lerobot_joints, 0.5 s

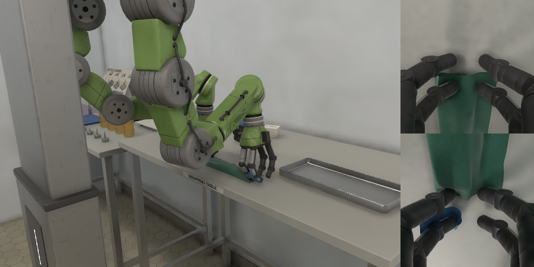R joints -14 0 10 104 107 153 126, 429 -146 901, 0 -14 -99, 100 0 0, 22, tips 19 -19 147, 18 19 147, -18 19 146, -18 -19 147. L joints -14 -19 50 74 126 134 -37, 437 124 901, 0 7 -100, 100 0 0, 22, tips 18 19 147, 18 -19 146, -18 -19 147, -18 19 146. Torso joints 806. Base. Camera -327 -847 1321, 59 76 -27, 78 -62 -4
{"right_j1.pos": -14.0, "right_j2.pos": -0.2, "right_j3.pos": 9.7, "right_j4.pos": 103.6, "right_j5.pos": 107.3, "right_j6.pos": 152.7, "right_j7.pos": 126.4, "right_grip.pos": 18, "right_thumb_x.pos": 18.5, "right_thumb_y.pos": -19.2, "right_thumb_z.pos": 146.8, "right_index_x.pos": 18.4, "right_index_y.pos": 19.0, "right_index_z.pos": 146.6, "right_middle_x.pos": -18.4, "right_middle_y.pos": 19.2, "right_middle_z.pos": 146.4, "right_ring_x.pos": -18.4, "right_ring_y.pos": -19.1, "right_ring_z.pos": 147.0, "left_j1.pos": -14.3, "left_j2.pos": -18.9, "left_j3.pos": 49.8, "left_j4.pos": 74.1, "left_j5.pos": 126.0, "left_j6.pos": 134.4, "left_j7.pos": -37.0, "left_grip.pos": 18, "left_thumb_x.pos": 18.3, "left_thumb_y.pos": 19.3, "left_thumb_z.pos": 146.7, "left_index_x.pos": 18.4, "left_index_y.pos": -19.2, "left_index_z.pos": 146.3, "left_middle_x.pos": -18.4, "left_middle_y.pos": -19.0, "left_middle_z.pos": 146.7, "left_ring_x.pos": -18.4, "left_ring_y.pos": 19.2, "left_ring_z.pos": 146.4, "t1.pos": 806.3, "forward.pos": 0.0, "left.pos": 0.0, "turn_left.pos": 0.0}

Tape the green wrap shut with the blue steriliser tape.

{"right_j1.pos": -14.0, "right_j2.pos": 0.1, "right_j3.pos": 8.9, "right_j4.pos": 103.6, "right_j5.pos": 108.4, "right_j6.pos": 151.4, "right_j7.pos": 127.5, "right_grip.pos": 18, "right_thumb_x.pos": 18.5, "right_thumb_y.pos": -19.4, "right_thumb_z.pos": 146.8, "right_index_x.pos": 18.4, "right_index_y.pos": 19.1, "right_index_z.pos": 146.6, "right_middle_x.pos": -18.4, "right_middle_y.pos": 19.0, "right_middle_z.pos": 147.2, "right_ring_x.pos": -18.4, "right_ring_y.pos": -19.0, "right_ring_z.pos": 147.0, "left_j1.pos": -14.3, "left_j2.pos": -18.7, "left_j3.pos": 49.3, "left_j4.pos": 74.1, "left_j5.pos": 126.4, "left_j6.pos": 133.8, "left_j7.pos": -36.5, "left_grip.pos": 18, "left_thumb_x.pos": 18.3, "left_thumb_y.pos": 19.4, "left_thumb_z.pos": 146.7, "left_index_x.pos": 18.4, "left_index_y.pos": -19.3, "left_index_z.pos": 146.3, "left_middle_x.pos": -18.4, "left_middle_y.pos": -19.1, "left_middle_z.pos": 146.7, "left_ring_x.pos": -18.4, "left_ring_y.pos": 19.7, "left_ring_z.pos": 146.4, "t1.pos": 806.3, "forward.pos": -0.1, "left.pos": 0.0, "turn_left.pos": 0.0}
